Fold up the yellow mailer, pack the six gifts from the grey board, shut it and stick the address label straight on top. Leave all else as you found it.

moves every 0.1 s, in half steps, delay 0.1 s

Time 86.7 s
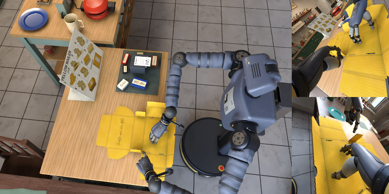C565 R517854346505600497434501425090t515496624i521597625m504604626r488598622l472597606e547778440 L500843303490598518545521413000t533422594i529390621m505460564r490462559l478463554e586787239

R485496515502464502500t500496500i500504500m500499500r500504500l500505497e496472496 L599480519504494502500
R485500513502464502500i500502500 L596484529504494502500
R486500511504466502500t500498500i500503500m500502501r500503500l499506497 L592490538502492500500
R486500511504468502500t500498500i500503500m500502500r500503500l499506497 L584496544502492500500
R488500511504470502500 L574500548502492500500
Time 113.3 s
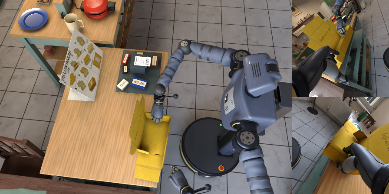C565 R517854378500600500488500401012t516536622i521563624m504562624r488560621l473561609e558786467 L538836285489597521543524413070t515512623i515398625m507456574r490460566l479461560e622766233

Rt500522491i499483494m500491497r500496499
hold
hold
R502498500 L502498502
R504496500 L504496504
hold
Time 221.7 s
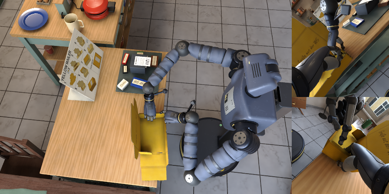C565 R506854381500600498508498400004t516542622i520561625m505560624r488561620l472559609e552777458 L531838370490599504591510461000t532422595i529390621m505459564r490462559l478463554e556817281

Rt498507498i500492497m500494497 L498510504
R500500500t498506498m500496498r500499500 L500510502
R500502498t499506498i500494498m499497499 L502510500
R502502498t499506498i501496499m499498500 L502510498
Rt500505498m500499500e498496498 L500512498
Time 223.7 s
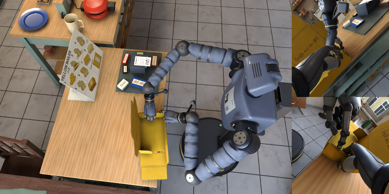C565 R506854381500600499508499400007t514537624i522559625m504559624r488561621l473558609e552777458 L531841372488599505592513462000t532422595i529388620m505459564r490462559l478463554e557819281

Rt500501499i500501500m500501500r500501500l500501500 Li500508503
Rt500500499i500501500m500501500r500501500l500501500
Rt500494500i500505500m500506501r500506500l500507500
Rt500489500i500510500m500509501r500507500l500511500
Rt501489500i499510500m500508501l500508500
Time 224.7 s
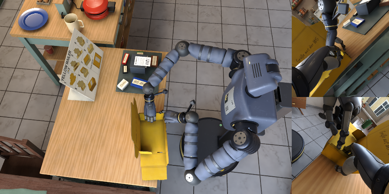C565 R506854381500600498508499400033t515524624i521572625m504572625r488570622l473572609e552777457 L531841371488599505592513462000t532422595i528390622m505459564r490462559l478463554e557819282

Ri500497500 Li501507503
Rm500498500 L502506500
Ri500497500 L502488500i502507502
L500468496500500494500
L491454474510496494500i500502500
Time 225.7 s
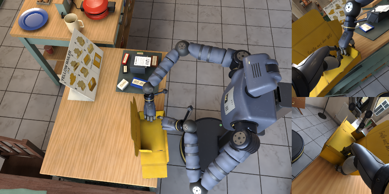C565 R506855382500600498506498400026t515527624i521567625m504568625r488565622l472566609e552777458 L526828356497597526596510475000t532422595i529391621m505459564r490462559l478463554e568808259

Rt501508498i500495499m500497499r500497499l500498500 L472488423534484490500
L472498421534484490500
Rt500505499 L472510419533484488500
Rt500505499l500499500 L472518419533484488500
Rt500506499i500496499 L472524419534482490500
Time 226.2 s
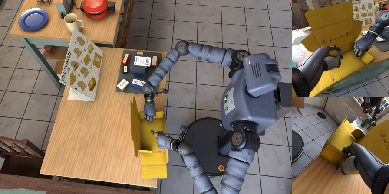C565 R506855382500600498506498400020t515530623i521565625m504565624r488563621l473564609e552777458 L519826338500586551599505491000t532422595i529390621m505459564r490462559l478463554e585794242

Rm500499500l500499500 L472526421534482490500
Ri500495499 L477524431530486491500
Rl500499500 L481518443524488493500
Rm500499500 L488510469514492495500
R500500502t500506499l500499500 L496504490
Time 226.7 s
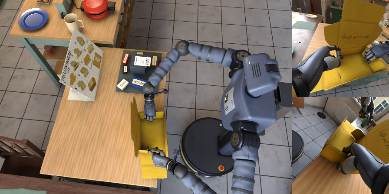C565 R506855382500600498506498400019t515531623i521564625m504565624r488563621l473563609e552777458 L512832319498568574600496506000t532422595i529390621m505459564r490462559l478463554e596776235

Rm500499500
Ri499495499l500499500
Rt501506498i499494499m500498500r500498499
Rl500499500
Rt501507499
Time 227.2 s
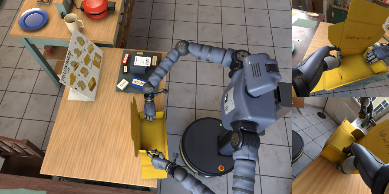C565 R506855382500600498506498400017t515531624i521563625m504564624r488562621l472562609e552777458 L512832318498567574600496507000t532422595i529390621m505459564r490462559l478463554e596776235

Rt501507499r500499500
Rm500498500l500499500
Rt501508498i500494499
Rt500507498l500499500
Rt500506499i500495499
Rt500505499i500496499 Lt501502503i500499500
Rr500501500 Lt501519519i498493497m500499514r500501505l501500501
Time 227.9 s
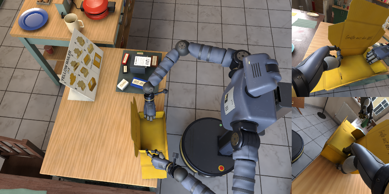C565 R506855382500600498506498400016t515532624i521562626m504563625r488562621l472560609e552777458 L512832318498567574600496507000t532422595i529390621m505459564r490462559l478463554e596776235

Lt496559532i495487492m499480540r499494531l501503514
Lt487594517i493488491m499440548r496459554l497484544
Lt484588495i495488490m499421529r497421543l493439545
Lt487557481i497491492m500437504r499417512l490415514
Lt494526484i499495496l492432484
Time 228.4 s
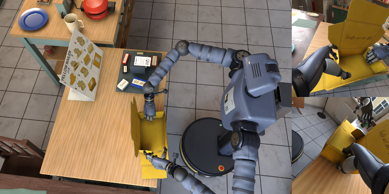C565 R506855382500600498506498400016t515531624i521562626m504563625r488563621l472560609e552777458 L512832318498567574600496507096t519521619i522374610m504392616r486405617l473425607e596776235

Lt498508493m500485494r501480491l498469480
Lt499503497r500493495l501491491
Rt501503499i500497499 Lt504501500i500504503m500500502r500501502l503501501
Rt500502499i500498499r500501500 L500504500t503496503i500506505m500506505r500505504l502504504
Rt500501500m501500500 L500512502t498497502i500502501m500502501r500501501
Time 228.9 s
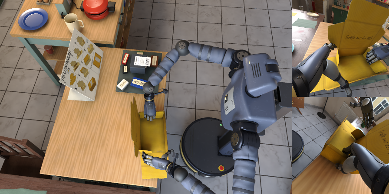C565 R506855382500600498506498400017t515531624i521563626m504563625r488563621l472560609e552777458 L512832318498567574600496507096t518536608i521373609m504372611r488372607l471379588e596777235

L498518502t497492505i500505504m500505504r500505504l501505505
R500500500t500503500 L496518502t497490507m500505504
L498512500t499496503r500505504
Rt501502500i500498500m499500500r500501500 Lt500499500i500504503m500505503r500505504
L500500500t500500499i500504503
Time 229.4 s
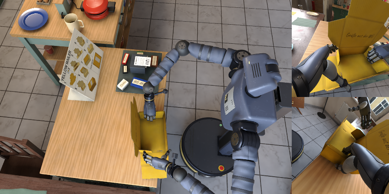C565 R506855382500600498506498400018t515530625i521563625m505563625r488564621l472560609e552777458 L511836319498567574600496507096t515526615i521379614m504379616r488379612l472385594e596779235

Li500504503m500502502
Rt500501499i500498499 Lt500500501
Rr500501500 Lt500499501
Lm500501500
Rt500502500 L502508506504500500500t500500499
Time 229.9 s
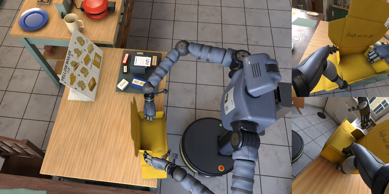C565 R506855382500600498506498400019t515529624i521563625m504563625r488565621l472560609e552777458 L511836319498567574600496507096t515525616i521383617m504382619r488382615l472385594e596780235

Rt501507498i500496499m500499499 L505518512512498499500t500499500
Rt501509498i500495499 L507522514514498499500t501499501
Rt501507498 L505518514510498500500t500499501
Rt500506499m501498500 L503512512506498498500
Rt500505499m500499500 L502510510
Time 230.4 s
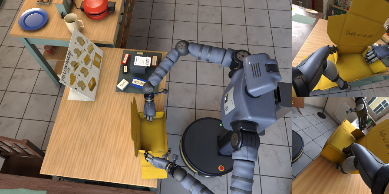C565 R506855382500600498506498400016t516532624i521562625m504563624r488565621l472560609e552777458 L512839321497561579600495508096t516524616i521383617m504383619r488382615l472385594e596784236

Rt500504499m500499500 L504508506
Rt500503499i500497499l500499500 L506508504
Rt500502499 L508510502
Rt500501500i500498500 L508512500498500504500
L506514502498500508500
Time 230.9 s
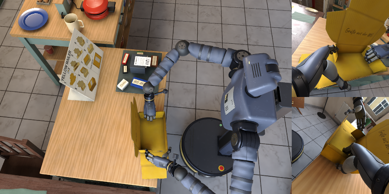C565 R506855382500600498506498400016t515532624i521562625m504563625r488565621l472559609e552777458 L513841323497560580600495508096t515524616i523381616m504383619r488382615l472385594e596786236

Rt500502499 L506516504498500508500i497503502
Rt500502499 L504516504498498510500i496505502
Rt500501500r500501500 L504516504499496514500e526542509
L504514500498496510500i495506502e520530507
Li495506503e508514504
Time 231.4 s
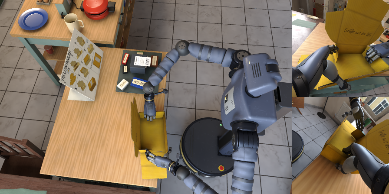C565 R506854382500600498506498400017t515531624i521562626m504562625r488566621l472559609e552777458 L514844323488560579599508510096t515524616i523381616m504383619r488382615l472385594e602795238

Rm500500501 L502506500500500498500t501500500i495506503
Lt502500500
Rt500501500i500499499r500501500 Lt500500501i495505502
hold
Li495504501
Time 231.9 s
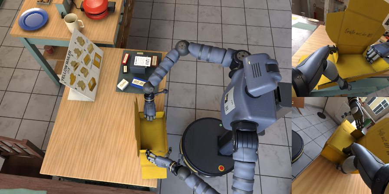C565 R506854382500600498506498400017t515531624i521562626m504563626r487567621l472559609e552777458 L514844323487560579599509510096t516524617i522384618m504383619r488382615l472385594e603796238

L500506508500492496500i495504501
Rt501500500r500501500 L501508512500482496500
L503508514500476496500i495502501
R498500500500500502500 L503508514500474496500
R494498502501500512500t499500500 L501508516500474496500
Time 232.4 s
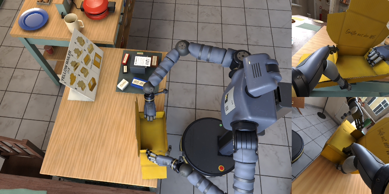C565 R506854382500600498506498400017t516531625i521563625m504563626r487568621l472559609e552777458 L514844326476560577597510522096t515524617i521384618m504383619r488382615l472385594e612812245

R488494503499502524500 L499508516500474494500
R486490503500502532500 L499506516500476494500
R486490503500502534500m500500499e507470520 L501506516502476496500
R488492503500502532500t500501499e505466514 L500506510502484496500i495503500
R488494501498502532500e502466508
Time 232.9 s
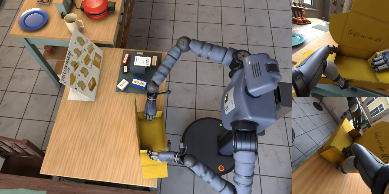C565 R502853382476597498504499400019t515529625i521562625m504563625r487568621l472559609e554770463 L513844329460559570590509543096t516524617i521383618m504383619r488382615l472385594e619829260

R488494499498500534500e498454494
R490496496500500532500t501505499i499497500m500499500e491438474
R494498492499500528500t501510498i499495499m500498500
R494496494499498524500t501511498e485414429 Li497503501
R492496500499498522500t501508498i500497499e494454458 Lm500500501
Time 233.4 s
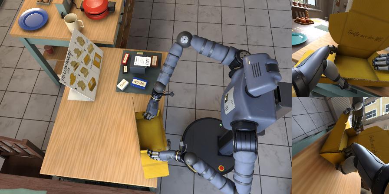C565 R499851382449586497505499400016t515531624i521561625m504562625r487568621l472559609e551752453 L513844330460560569589509544096t516524617i520383617m504383618r488382615l472385594e619829260

R488498503499500526500t501504499e497480476
R486498503499500528500t500502500i500499500e495494480 Li497503502
R488498503501502520500t499500500m500501500e498502494 L500506502
Ri501500500e500502502 Li498504502m500501500
R500500500500500502500t499500500
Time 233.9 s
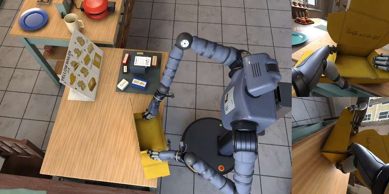C565 R495850382433574497504500400015t516532624i521561625m504562625r487568621l472559609e551750450 L513844329460560569589509544096t516524617i520383617m504382619r488382615l472385594e619829260

hold
Rt499500500i499499500
hold
L500504502500498498500
R500500500500494500500 L498504504500490498500
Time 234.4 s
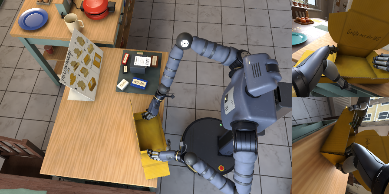C565 R496850382433574497505500400017t515531624i521563626m504563625r487568621l473559609e551751450 L513845329460560569589509544096t515524617i521383617m504383619r488382615l472385594e619829260

R500500502500488498500t501500500 L496504510502484498500
R500500504500484498500 L495504512502480496500
R500502504502484498500 L495504512500480496500
R500502500502484498500t500501500 L495506512500480498500
R498500504502486498500t500503499 L495506512502480498500
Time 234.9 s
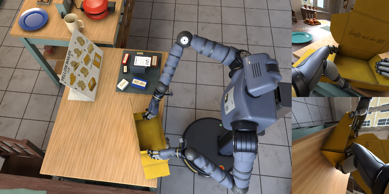C565 R496850382435575490516501401018t515530625i521563626m504563625r487568621l473559609e554761462 L512845331450560562582509557096t515524617i521384618m504383619r488382615l472385594e622840275

R496500508502490500500t500508498i500496498m500499499 L495506512502480498500t499500500
R496502508t501511497i500493498m500498499r500499500 L495504512502480496500t498499500
Rt500508498i500494498 L494504508
Rl500499500 L498504504500496498500t499499500
Rt501505499i500495499m500499500 L500504500500498498500t501499500i498502501
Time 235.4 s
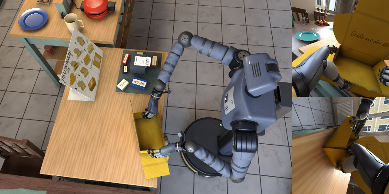C565 R495850384436575487522502403010t515535623i521560625m504561624r487567621l473559609e556769467 L510845333442560555573508568096t513524617i521384618m504383619r488382615l472385594e623845286

Lt502499500
Rt501507498m500499500
Rt501508498i499495499m500498500l500499500 Lt503500500i498501500
Rr500499500 Lt503500500
Rt501508498m500498500 Lt503500500
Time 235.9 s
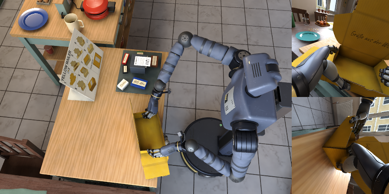C565 R495850383436575487522502403007t515537623i521558625m504559624r487567621l473558609e556769467 L510845333441560554572509569096t514523617i521384618m504383619r488382615l472385594e623845287

Rt501508498i500495498l500499500
R500502498m500498500 Lt502500500
hold
Rt502509497i500495498l500499500
hold
Lm500500499
R500502498
R500508498l500499500
R500514500
R502518502
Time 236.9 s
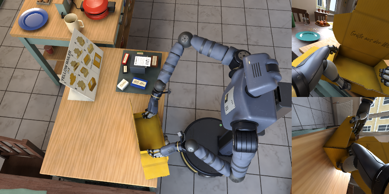C565 R495851383435575487522502403006t515537623i521557625m504557625r488566621l473556609e556769467 L510845333441560554572508569096t515523617i521383618m504383618r488382615l472385594e623845287

R502522502
R500524504
R500522504 Li499501501m500500501
hold
hold
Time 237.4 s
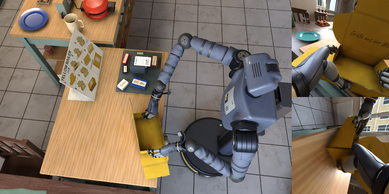C565 R495854383435575486522501403005t514537623i521557625m504557625r488566621l472556610e556773468 L511845333441560554572508569096t516523617i521383618m504382618r488382615l472385594e623845287

Rt504509498i500495499m500498499 Li498502500
Lt500501500
Rt504512496i499493498m501497498r500499500l500499499
Rt505522491i499488496m501495498r500498500l500498499
Rt505528487i499485494m501493497r500497499l501498499 Lt499500500
Rr500497499 Lt499499500
R500514502t505528486i499484493m500492496
Li498502501
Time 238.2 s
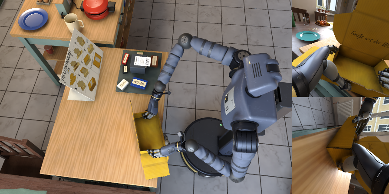C565 R495854383436575487522502402004t515538623i520557625m504557624r488563620l472555609e556772467 L511845333441560554572508569096t515523617i521383617m504382619r488382615l472385594e623845287

R500516502r500499500
Rt506528487
R500518502
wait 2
Rt503515494i500492497m500496498l501499500
Rt501500500i500499500m500499500l501500500
Rt500499500i500501500m500502500r500502500l500502500
R500516502t500498500i500503500m500503500r500503500
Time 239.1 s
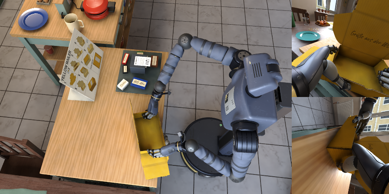C565 R495854383436576487522502402006t514536624i520557625m504557624r488562620l473556609e556773467 L511845333442560554572508569096t515523617i521383617m504382619r488382615l472385594e623845287

Rm500503500r500501500l500503500 Li498502501
Rr500498500l500502500
Rt501494500i500506500m500506500r500503500l499510500
R498512504t501492500i500506500m500506501r500503501l499510500
Ri501505500l500508500
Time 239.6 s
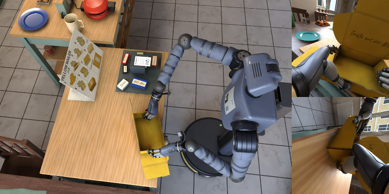C565 R496855383437576487522501403020t515529624i520564625m504564624r488566621l471566609e556773467 L511845333441560554572508569096t515523617i521383618m504382619r488382615l472385594e623845287

Rt500498501r500501501l501503500
Rt500496500i501505500m500505500r500504500l501505500
R498512506t500497500r500504500
Rt500497500
hold
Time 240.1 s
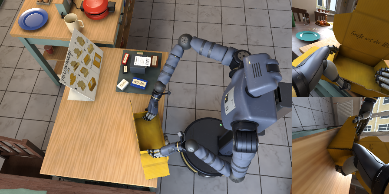C565 R496855383437576487522501402031t515524624i521569625m504570625r487570621l472572609e556774467 L511845333441560554572508569096t515523617i521383618m504382619r488382615l472385594e623845287

Rr500501500
R498510504 Lt501500501
hold
hold
R498514504
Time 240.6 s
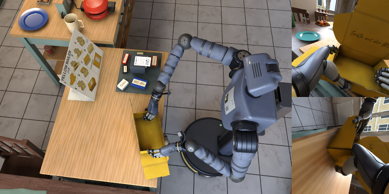C565 R496854383437576487522502402032t515523624i521570625m504570625r487571621l472573609e556773467 L511845333441560554572508569096t515524617i521383618m504382619r488382615l472385594e623845287

R498518504 Lt500499500
R498520504 Lt499499500
R498520506 Lt500499500
R498520506
R498520506500500504500
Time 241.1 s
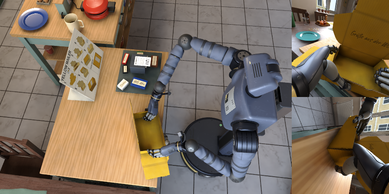C565 R496855383437576487522501402032t515523624i521570625m504570625r487571621l472573609e556774467 L511845333441560554572508569096t515524617i521383618m504382619r488382615l472385594e623845287

Li497501501
R498518506
R498512506
R496506506
R496500504
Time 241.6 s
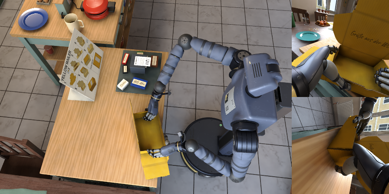C565 R496855383437577487522501402032t515523624i521570625m504570625r487571621l472573609e556774467 L511845333441560554572508569096t515524617i521383618m504382619r488382615l472385594e623845287

R498492504 Li498501500
R498486504
R498484502 Li498502500
R498490500 Lt500498501
hold
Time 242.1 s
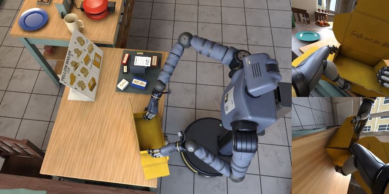C565 R495852384436575487522502402032t515523624i521570625m504570625r487571621l472573609e556770468 L510845333441560554572508569096t515524617i521383617m504382619r488382615l472385594e623845287

R500500500
hold
Rt500504500i500497500m500497500r500496500l500496500 L498500500
R498500500t500505500i500496500m500496500l500495500 L498482500
Rt500508500i500493500m500492500r500492500l500492500 L498462498500504498500e475496481
R498500500t500504500i500496500m500497500r500495500l500496500 L501456486498514498500t501498500i501500500e467478442
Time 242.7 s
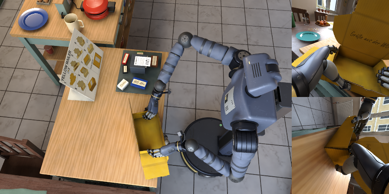C565 R495852384436575487522502402025t515527624i521567625m504567625r487567621l472568609e556770468 L510842333442561554572508569096t515523617i519384618m504382619r488382615l472385594e623845287

Rt501506499r500495500l500496500 L507464476494526494500t501500500i502499500
Rt500502500i500498500m500497500l500497500 L511474469492534492500
Rt500503500i500496500m500496500r500495500l500495500 L511482469490536492500
Rt500502500i500496500m500496500r500495500l500495500 L511484469490536492500
Rt500504500i500496500m500496500r500495500l500495500 L511486471492536492500
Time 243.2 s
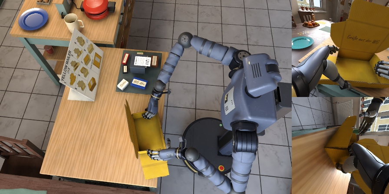C565 R495852383436575487522502402012t515533624i521560625m504561625r487558621l472560609e556770468 L513835326464568563590507544096t516522617i521383618m504382619r488382615l472385594e614828258

Ri500496500m500496500r500495500l501495500 L513488471490536492500
Rt500503500i500495500m500495500r500495500l501495500 L515488469490536494500
R504502500t500499500i500501500m500495500r500501500l500496500 L517490469488534499500
R508502500500502500500t500502500i500499500m501500500r500499499l500498500 L519492471486532505500
R514502499500506500500t501511497i499495498m500499499r500498499 L519494473484532509500
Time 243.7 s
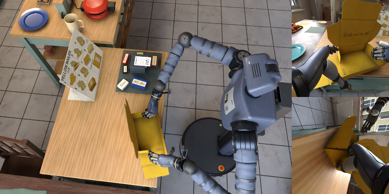C565 R495852383435575487522502402009t515533625i521558625m504556626r487556622l472554609e556770468 L518832319485575564599507515096t516522617i521383618m504382619r488382615l472385594e611805241

R518500499500508500500t502520493i499490497m500497498 L521496475484532511500
R522500499500508498500t503524490i499488495m500495497r501497499l501499500 L521500477485532513500
R524500505500510500500m501495497r501496499l501498499 L521500477485530515500
R526500509500512500500t503522491i499488495m501494497e492454462 L521498477483530515500e526492499
R528500507500512500500e499474482 L521498477483530513500e534514502
